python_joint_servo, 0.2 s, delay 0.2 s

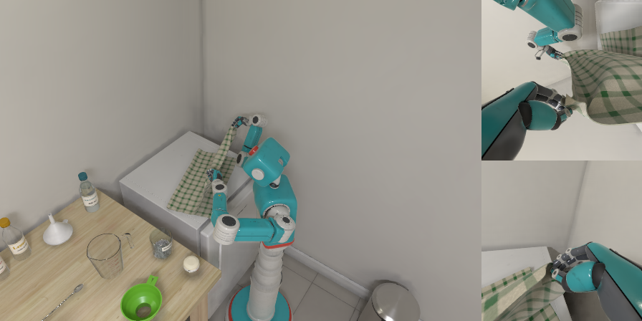R joints 23 56 96 103 25 -114 18, 108 -530 240, 71 -5 -70, 4 -99 11, 0, tips 11 28 80, 14 38 82, 3 39 82, -8 35 81, -18 36 72. L joints 111 12 -98 114 18 -13 27, 268 -184 237, 56 -69 -45, 65 71 -28, 0, tips 9 -29 81, 13 -38 83, 3 -34 82, -9 -32 80, -18 -33 72. Torso joints 357. Camera 400 939 1322, -17 -73 -66, -98 18 5
right.servo_j([0.404, 0.972, 1.670, 1.795, 0.439, -1.998, 0.321])
right.gripper.move(0.000)
right.move_thumb(0.011, 0.028, 0.080)
right.move_index(0.014, 0.038, 0.082)
right.move_middle(0.003, 0.039, 0.082)
right.move_ring(-0.008, 0.035, 0.081)
right.move_little(-0.018, 0.036, 0.072)
left.servo_j([1.934, 0.212, -1.707, 1.987, 0.314, -0.222, 0.471])
left.gripper.move(0.000)
left.move_thumb(0.009, -0.029, 0.081)
left.move_index(0.013, -0.038, 0.083)
left.move_middle(0.003, -0.034, 0.082)
left.move_ring(-0.009, -0.032, 0.080)
left.move_little(-0.018, -0.033, 0.072)
torso.move(0.357)

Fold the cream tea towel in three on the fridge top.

right.servo_j([-0.057, 0.865, 1.984, 1.737, 0.751, -2.021, 0.204])
right.move_thumb(0.011, 0.032, 0.079)
right.move_index(0.014, 0.034, 0.081)
right.move_middle(0.003, 0.038, 0.082)
right.move_ring(-0.008, 0.036, 0.081)
left.servo_j([1.892, 0.257, -1.811, 2.085, 0.380, -0.047, 0.516])
left.move_thumb(0.011, -0.035, 0.078)
left.move_index(0.013, -0.031, 0.080)
